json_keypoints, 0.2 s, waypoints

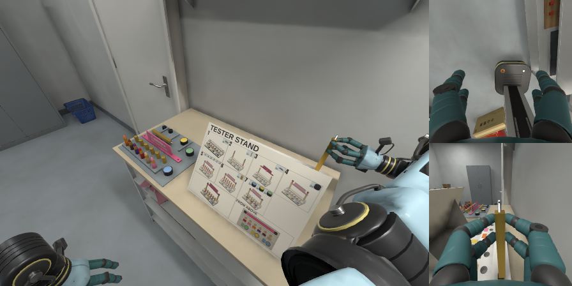R 252 -681 210, 97 24 -1, 24 -97 0, 9, tips 18 -13 130, 19 12 130, -19 12 130, -19 -12 130. L 383 149 62, 0 0 -100, 0 -100 0, 112, tips 19 66 131, 19 -66 131, -19 -66 131, -19 66 131. Base. Head -36 39. Camera 121 -53 614, 63 -45 -64, -59 -81 0
{"right": {"points": [135.5, -710.2, 210.5, 248.3, -667.0, 209.9, 255.3, -694.9, 209.8], "thumb": [18.5, -13.2, 130.1], "index": [18.6, 11.7, 130.4], "middle": [-18.6, 12.5, 130.4], "ring": [-18.6, -12.5, 130.4]}, "left": {"points": [383.0, 149.0, 181.8, 382.7, 83.3, 61.7, 382.7, 215.0, 61.8], "thumb": [18.6, 66.1, 131.0], "index": [18.6, -66.1, 131.0], "middle": [-18.6, -66.1, 131.0], "ring": [-18.6, 66.2, 131.0]}, "base": [0.0, 0.0, 0.000], "head": [-0.626, 0.686]}

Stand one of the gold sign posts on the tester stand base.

{"right": {"points": [136.1, -707.3, 209.8, 250.6, -669.9, 207.2, 255.2, -689.3, 206.8], "thumb": [18.6, 14.0, 115.1], "index": [18.6, -29.7, 94.8], "middle": [-18.6, -29.3, 96.6], "ring": [-18.6, 28.5, 96.4]}, "left": {"points": [382.8, 149.3, 181.8, 382.5, 83.4, 61.9, 382.5, 215.1, 61.8]}, "base": [-0.1, 0.0, 0.000]}
